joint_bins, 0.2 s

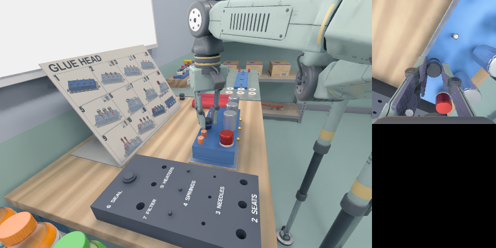R joints -97 109 68 128 -118 -95 23, 527 153 44, 0 0 -100, -86 -51 0, 24. Torso joints 588. Base. Camera 434 593 277, 30 -82 -48, -95 -31 -6

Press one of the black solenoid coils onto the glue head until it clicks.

129 127 130 129 130 129 127 32 128 128 128 128
